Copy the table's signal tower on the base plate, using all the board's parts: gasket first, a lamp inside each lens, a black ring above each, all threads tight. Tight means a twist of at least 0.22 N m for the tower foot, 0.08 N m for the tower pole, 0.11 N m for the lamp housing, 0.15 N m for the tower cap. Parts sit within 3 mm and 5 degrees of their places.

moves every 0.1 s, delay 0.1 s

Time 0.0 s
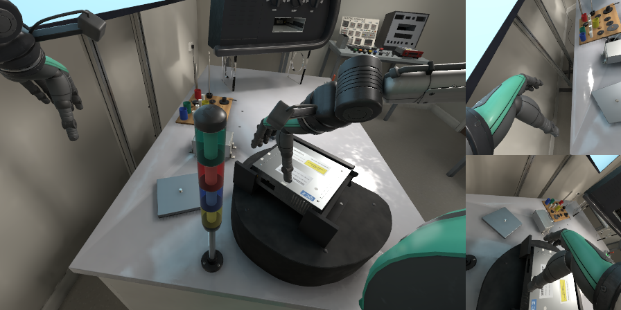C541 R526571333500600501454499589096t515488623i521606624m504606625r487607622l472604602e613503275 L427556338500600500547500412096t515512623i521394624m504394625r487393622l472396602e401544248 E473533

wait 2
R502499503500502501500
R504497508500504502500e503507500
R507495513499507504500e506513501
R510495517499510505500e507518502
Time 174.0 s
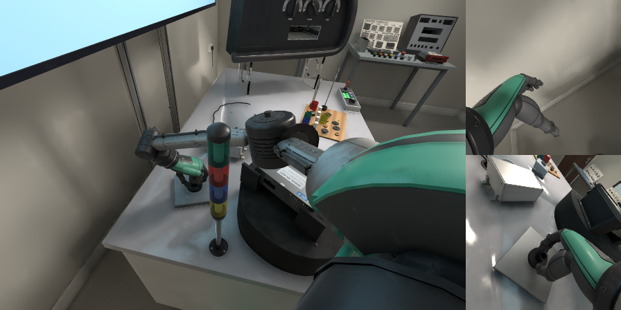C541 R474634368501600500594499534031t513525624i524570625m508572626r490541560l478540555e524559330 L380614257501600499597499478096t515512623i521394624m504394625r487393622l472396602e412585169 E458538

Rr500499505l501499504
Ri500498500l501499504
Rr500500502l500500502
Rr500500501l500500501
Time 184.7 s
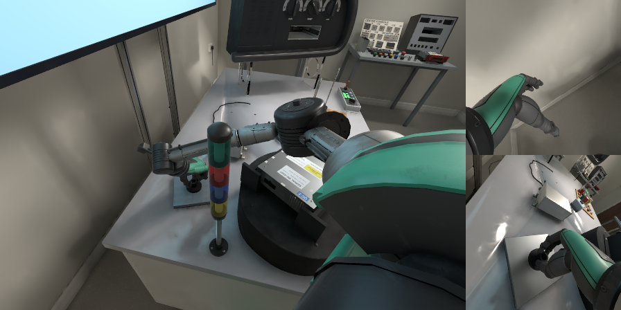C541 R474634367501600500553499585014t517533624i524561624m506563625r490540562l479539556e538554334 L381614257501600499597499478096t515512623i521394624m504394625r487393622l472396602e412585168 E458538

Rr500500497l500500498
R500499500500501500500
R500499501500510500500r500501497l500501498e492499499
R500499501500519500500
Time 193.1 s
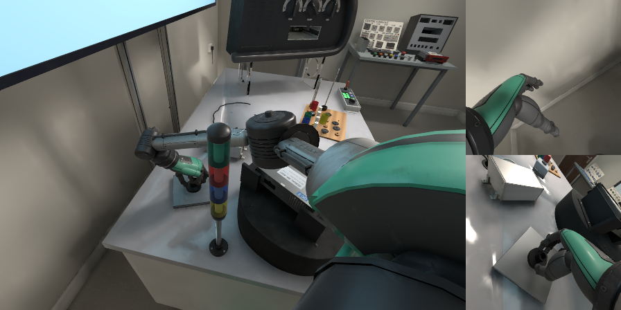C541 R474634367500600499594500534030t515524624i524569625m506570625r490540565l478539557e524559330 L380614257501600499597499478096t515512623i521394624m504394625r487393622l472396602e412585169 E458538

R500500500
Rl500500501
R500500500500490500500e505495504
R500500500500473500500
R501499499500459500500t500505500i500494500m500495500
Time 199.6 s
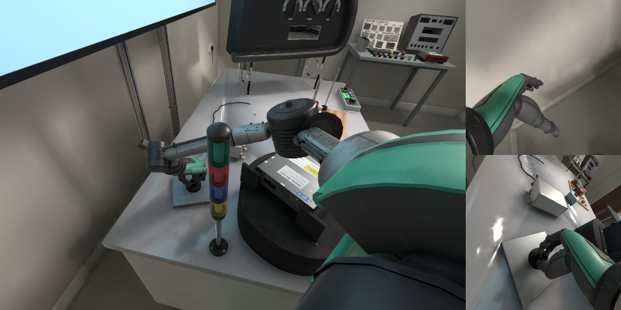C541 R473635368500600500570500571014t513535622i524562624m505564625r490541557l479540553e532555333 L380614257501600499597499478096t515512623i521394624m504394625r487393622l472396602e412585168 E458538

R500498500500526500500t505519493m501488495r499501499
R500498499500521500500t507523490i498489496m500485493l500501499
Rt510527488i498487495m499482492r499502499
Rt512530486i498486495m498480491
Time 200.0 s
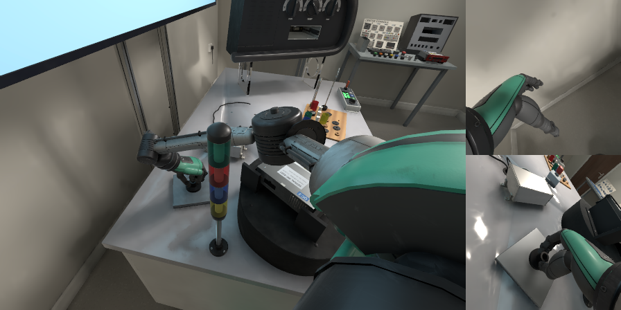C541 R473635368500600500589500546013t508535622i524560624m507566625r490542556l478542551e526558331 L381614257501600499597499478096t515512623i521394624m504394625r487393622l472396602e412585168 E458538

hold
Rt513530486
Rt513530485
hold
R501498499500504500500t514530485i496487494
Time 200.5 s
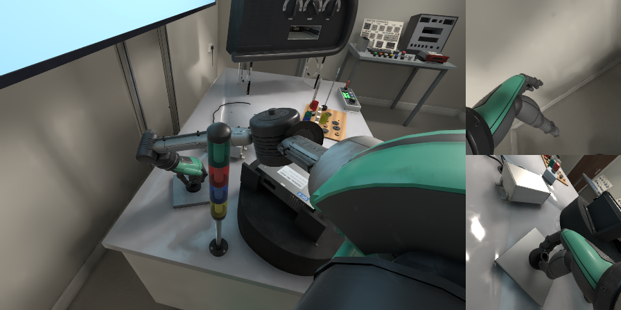C541 R473635368500600500589500546012t509535622i525560624m505565625r489543556l478542551e526558331 L381614257501600499597499478096t515512623i521394624m504394625r487393622l472396602e412585168 E458538

R501498499500511500500
R501499499499512500500
R500498498499508500500t516530484i497486494
hold
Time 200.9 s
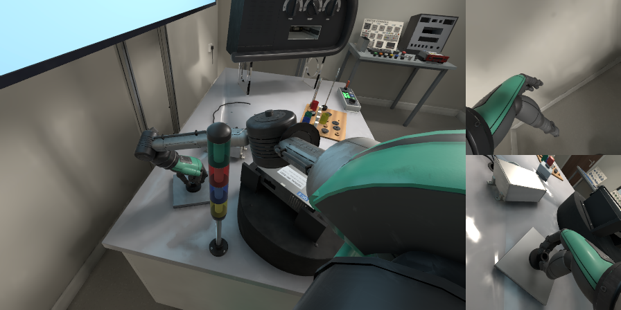C541 R473635368500600500593500536012t508535622i524559624m505566625r489543556l478542551e524559330 L381614257501600499597499478096t515512623i521394624m504394625r487393622l472396602e413585168 E458538

R501498498500501500500
Rt518530484m500480490
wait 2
Rt510516495i498493498m499489496
Rt499500500i499500500m499500500
Rt500499500i500501500m499501500
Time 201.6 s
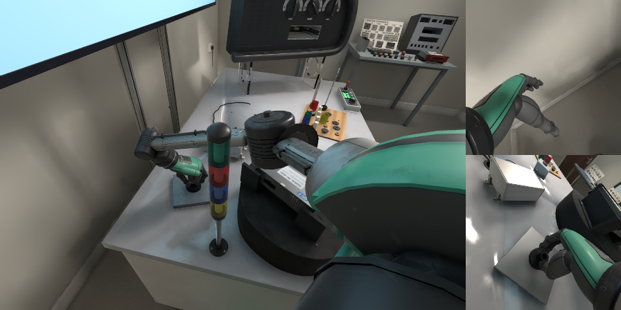C541 R473635368500600500594500535014t508534622i525560624m506567625r489543556l478542551e523559330 L381614257501600499597499478096t515512623i521394624m504394625r487393622l472396602e412585168 E458538

Rt501499500i500502500m500501500
Rt501498500i500502500m500501500
Rt501498500i500502500m500502500
Rt503492501i499506500m500505500r500498504l500499503
Rt505493502i498508501m500504500r500499503
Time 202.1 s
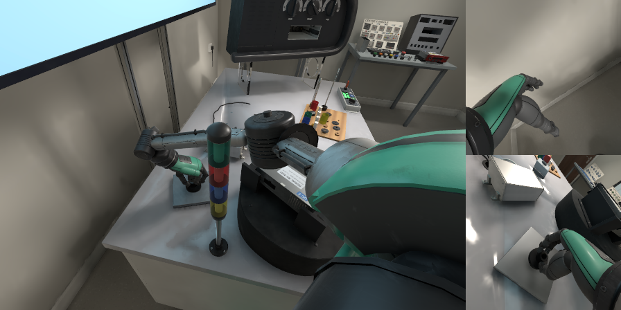C541 R473634368500600500594500534020t508531622i526564624m506569625r489543556l478542551e523559330 L380614257501600499597499478096t515512623i521394624m504394625r487393622l472396602e412585168 E458538

Rt505494502i498508501m500501500r500498507l501498506
R500500500i499502501m500498500r500500504l501499503
R500500500500491500500t502499500r500500504l500500503e505495503
R500500500500474500500i500498500r500500502l500500502
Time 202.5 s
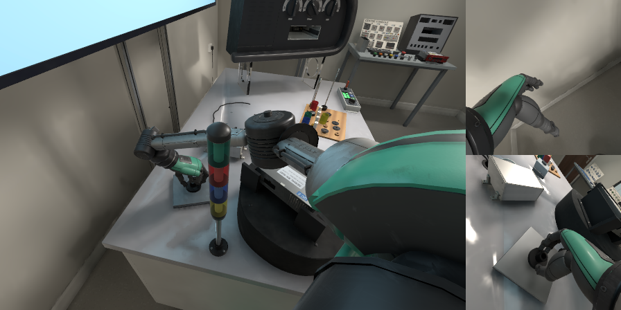C541 R473634368500600500594500535032t514524624i524571625m506571625r490541562l478540556e524558331 L380614257501600499597499478096t515512623i521394624m504394625r487393622l472396602e412585169 E458538

R501500499500461500500t501500500r500500502
R502501498500456500500
R501500498500455501500r500499501l501500501e535486509
R501500499500455501500
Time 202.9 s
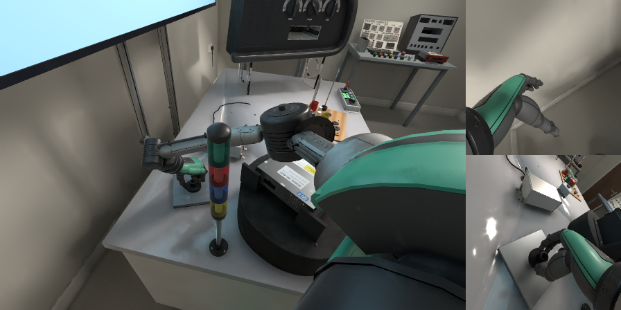C541 R473635367501600500563500578031t515524624i524570625m506570625r490541565l478540558e536554334 L380614257501600499597499478096t515512623i521394624m504394625r487393622l472396602e412585169 E458538

R501500499500465500500r500499501
R501500499500482500500l500499501
hold
hold
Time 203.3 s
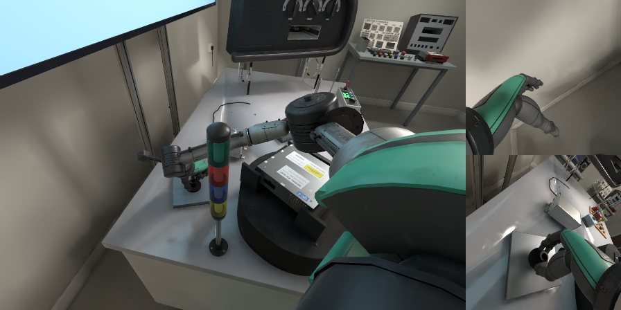C541 R474635367501600500527500596031t515524624i524570625m506570625r490540566l479539559e544551335 L380614257501600499597499478096t515512623i521394624m504394625r487393622l472396602e412585168 E458538

hold
hold
R501499501t500502500i500497500m501497500
Rt500504500i500495500m501495500
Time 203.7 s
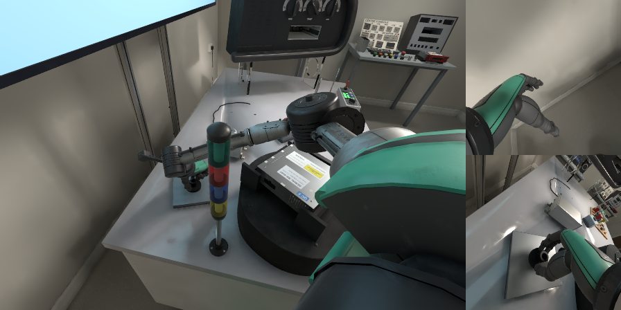C541 R474635367500600500528500596030t515525624i524569625m506570625r490540566l478539560e544551335 L380614257501600499597499478096t515512623i521394624m504394625r487393622l472396602e412585168 E458538

Ri500495500m500495500
R500500500t500503500i500495500m500495500
Rt500503500i500495500m500495500
Rt500503500i500495500m500500499
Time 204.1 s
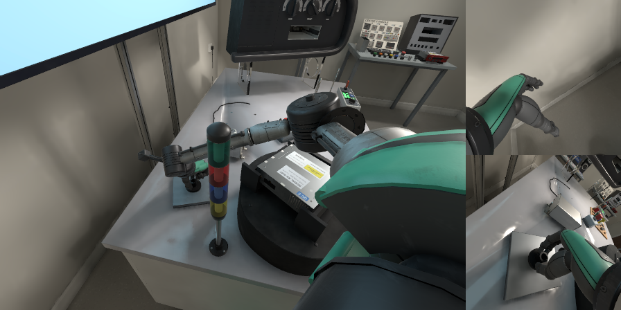C541 R474635367500600500528500596020t515529624i524563626m507564626r490540566l478539560e544551335 L381614257501600499597499478096t515512623i521394624m504394625r487393622l472396602e412585168 E458538

Rt500503501i500499500m500501500
Rt501500500i499498499m500498499
Rt501515495i498491497m499490497r500500499l501500499
Rt503529487i497483493m499483493r500500497l501500497
Rt505537481i496478491m499480490
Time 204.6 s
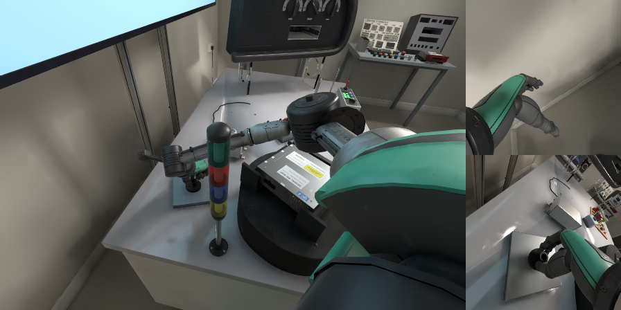C541 R474635367500600500528500596015t515532624i524561625m506563625r490540565l479539558e544551335 L381614257501600499597499478096t515512623i521394624m504394625r487393622l472396602e412585168 E458538

Rt504530486i497482493m499484492r500500497l501500497
Rt504527489i498484494m499485494r500500497l501501497
Rt505530486i498481493m500483492
Rt505534483i496480492m500481491r500501497l500500498
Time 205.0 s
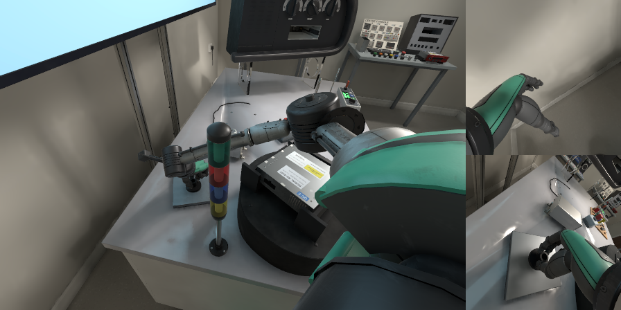C541 R474635367500600500528500596014t515533624i525560625m506563625r490540561l479540555e544551335 L381614257501600499597499478096t515512623i521394624m504394625r487393622l472396602e412585168 E458538

Rt504528488i496484494m500485493r500501497l500500498
R500496500t503525490i496486495m499486494l500500498
R501493500t504529487i497483493m500484493r500501498l500501498
R500491500t504527488i497484493m499485493r500501498
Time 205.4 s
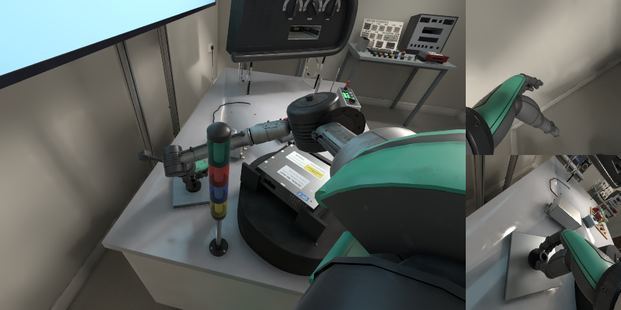C541 R474634367501600500527500596014t515533624i525561626m506563625r490541558l479540552e545551335 L381614257501600499597499478096t515512623i521394624m504394625r487393622l472396602e413585168 E458538

R500489500t504530486i496482493m499483492l500501499
R500486500t504534483i495481491m499481490r500501499l500501499
R500483500t505536481i496480491m500481490
R499483500t506538481i496477491m501478490r499502499
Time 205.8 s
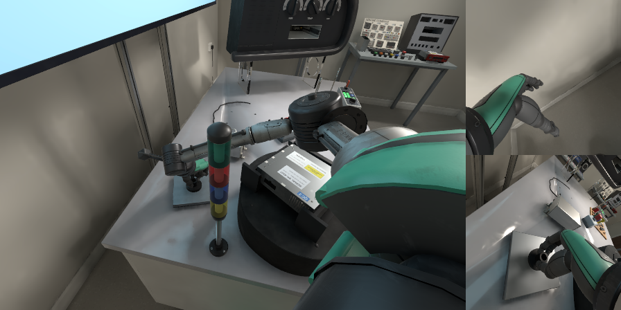C542 R474633367501600500528500596013t515533624i524560625m504562625r490542556l478541551e545551335 L381614257501600499597499478096t515512623i521394624m504394625r487393622l472396602e413584168 E458538

R499479499
hold
Rt506537480i494481491m506478488
Ri494478490m506477487
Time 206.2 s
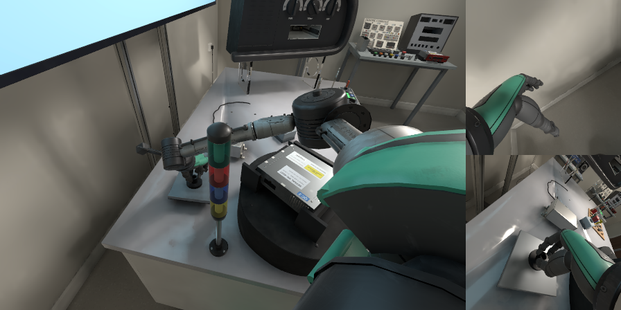C542 R474629367500600500528500596007t519537623i528557625m501561627r489543556l478541551e546549335 L381614257501600499597499478096t515512623i521394624m504394625r487393622l472396602e412584168 E458538

R499492499
Rt501537480i490479491m499474486
Rt503537480i495479491m498470484
R503507497t504527484i497482491m499490495
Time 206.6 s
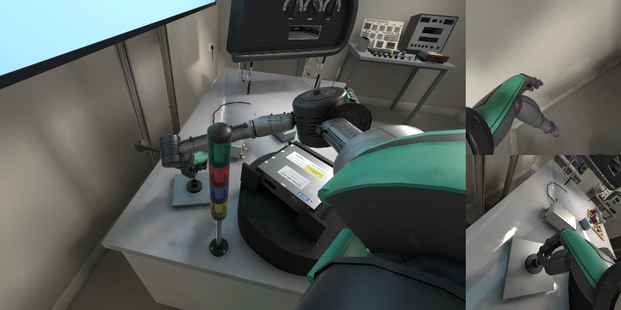C541 R473626368500600501528499596000t516551618i525552625m505542617r489543556l478541551e546548336 L380614257501600499597499478096t515512623i521394624m504394625r487393622l472396602e412585169 E458538

Rt504522487i494482491m500496499
Rt502510494i497490495m500504503r500499502l500499501
Rt500488504i499507500m501517507r501497506l501498506
Rt499472506i500517501m501523507r500498508l501498505
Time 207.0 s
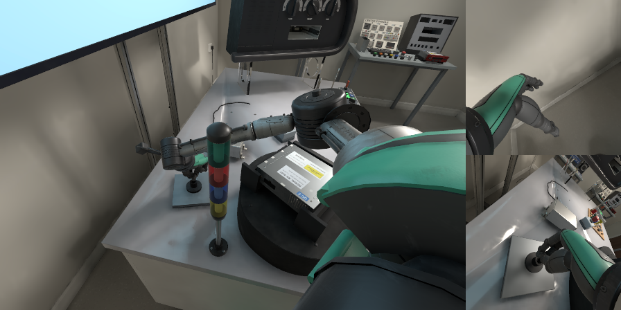C541 R474629367500600500528500596000t517551618i525554625m505544618r490542558l478540553e546549336 L381614257501600499597499478096t515512623i521394624m504394625r487393622l472396602e412585168 E458538

Rt498471506m501527507r500499507
Ri500512500l500500502
Ri499506500r500500502
Rl500500502
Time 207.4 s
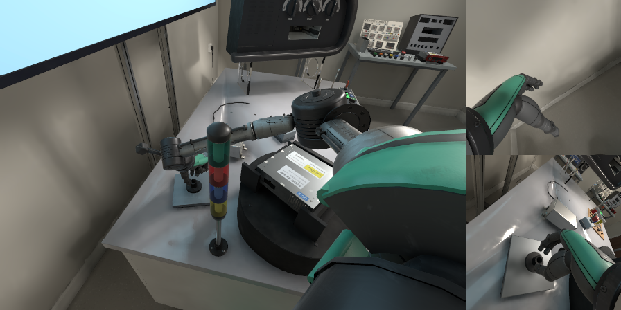C541 R474629367500600500528500596032t515523624i524570625m506571625r490541565l478539557e546549336 L381614257501600499597499478096t515512623i521394624m504394625r487393622l472396602e412585168 E458538

hold
Rl501500502
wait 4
R500486500500498500500t500495500i500505500m500506500e505491501
R501471500500495500500e510484502
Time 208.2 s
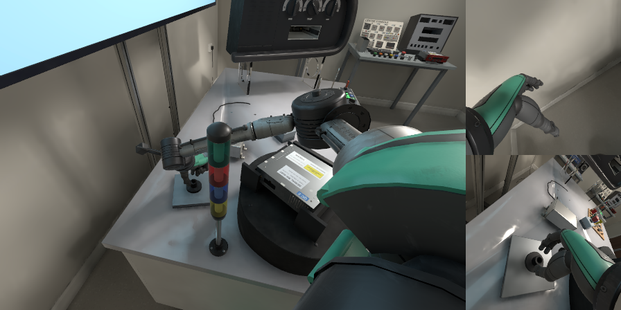C541 R474629367500600500528500596034t515522624i524572625m506571625r490541566l479539559e546548336 L381614257501600499597499478096t515512623i521394624m504394625r487393622l472396602e412585168 E458538

R501454501500492500500i500504500e517479502
R502446500499490500500e520478501
R504440503500489500500
R508440504500487500500
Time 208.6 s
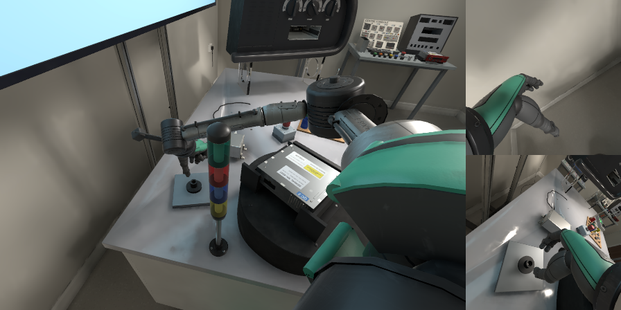C541 R474610367500600500516500599044t515517624i524576625m506577625r490541566l479539559e555539336 L381614257501600499597499478096t515512623i521394624m504394625r487393622l472396602e412585169 E458538

R515443508500486500500
R523448512499485500500
R533458517499485500500
R541468521500486500500
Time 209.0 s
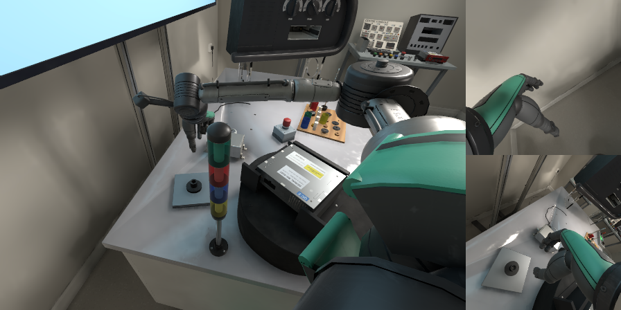C541 R482587371500600500496500600044t515517624i524577625m506577625r490541566l479539559e570534332 L381614257501600499597499478096t515512623i521394624m504394625r487393622l472396602e412585169 E458538

R547479524500487500500
R547487524500489500500
R539494519500492500500
R527498514500495500500
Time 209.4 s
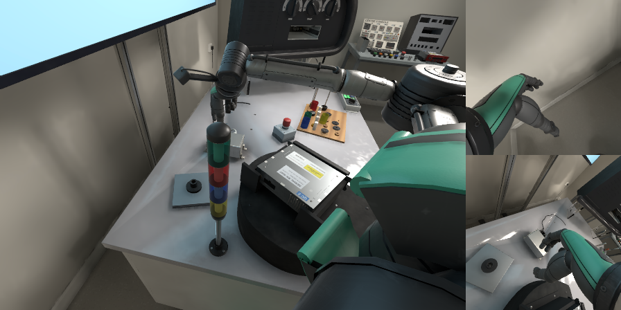C541 R500579381500600500479500598044t515517624i524577625m506577625r490541566l479539559e586533324 L380614257501600499597499478096t515512623i521394624m504394625r487393622l472396602e412585168 E458538

R514500507
R505500503
hold
hold
